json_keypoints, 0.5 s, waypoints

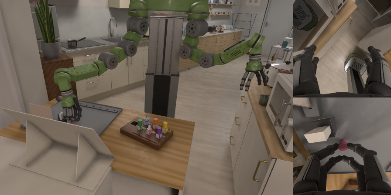R 537 -508 50, 5 16 -99, -96 28 0, 17, tips 18 -14 147, 18 19 146, -18 4 144, -18 -7 144. L 391 509 254, 15 15 -98, 46 -89 -6, 126, tips 18 74 147, 18 -74 147, -18 -74 147, -18 74 147. Base. Camera 1491 -75 672, -90 -3 -43, -5 100 4
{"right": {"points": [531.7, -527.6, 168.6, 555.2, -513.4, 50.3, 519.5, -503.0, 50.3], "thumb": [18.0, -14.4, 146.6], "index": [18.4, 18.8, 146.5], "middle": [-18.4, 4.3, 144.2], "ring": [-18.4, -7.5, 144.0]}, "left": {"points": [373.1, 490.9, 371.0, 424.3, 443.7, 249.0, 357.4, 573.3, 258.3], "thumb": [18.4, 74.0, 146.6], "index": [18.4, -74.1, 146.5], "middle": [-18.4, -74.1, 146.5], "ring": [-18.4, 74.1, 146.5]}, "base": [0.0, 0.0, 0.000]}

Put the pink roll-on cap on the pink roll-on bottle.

{"right": {"points": [532.5, -527.1, 190.8, 548.6, -510.5, 72.6, 527.3, -504.3, 72.6], "thumb": [17.9, -4.0, 142.4], "index": [18.4, 3.7, 140.8], "middle": [-18.4, -3.1, 140.4], "ring": [-18.4, -0.3, 140.7]}, "left": {"points": [373.1, 491.0, 370.9, 424.3, 443.8, 248.9, 357.4, 573.4, 258.2]}, "base": [0.0, -0.1, 0.000]}
